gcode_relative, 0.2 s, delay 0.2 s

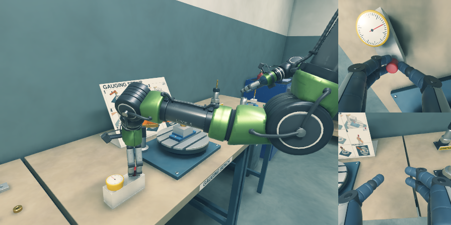R 547 -275 241, 81 11 -57, 13 -99 0, 39, tips 0 -29 146, 12 27 146, -12 28 147. L 522 419 71, -8 3 -100, 92 -38 -8, 11, tips 0 13 145, 12 -13 146, -12 -16 147. Base. Camera 72 688 427, 70 -64 -31, -66 -75 3

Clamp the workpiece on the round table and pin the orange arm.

T1 G91 G1 X0.0 Y0.0 Z0.0 A0.0 B0.0 C0.0 S39.6
T2 G91 G1 X-0.1 Y-0.3 Z20.3 A0.0 B0.0 C0.0 S0.0
T2 M100 (middle) 0.0 0.7 -1.0
